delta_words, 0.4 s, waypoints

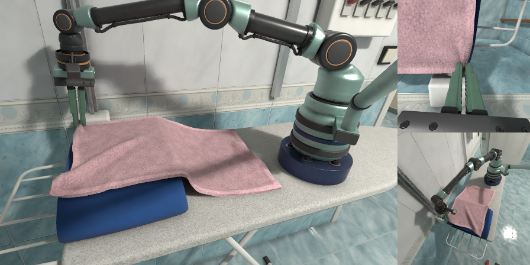R -292 271 540, -10 99 0, -94 -9 -33, 4. Camera 1244, 2 47 88, 100 -5 0

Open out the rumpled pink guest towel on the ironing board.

R right 0 tipaway 0 open 18
